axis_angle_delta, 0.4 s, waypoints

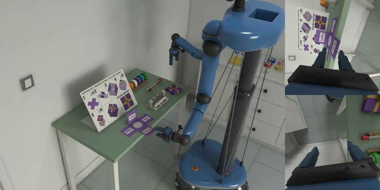R 571 -276 142, 0 0 -100, 0 100 0, 94. L 272 480 37, 95 -16 -29, -29 -2 -96, 40. Base. Camera -446 1758 1356, 45 -68 -57, -83 -56 1

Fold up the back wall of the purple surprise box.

right position: 0.0 0.0 0.0
left position: 1.0 0.7 -2.8; rotation: 0.12 -0.99 0.00 13.8
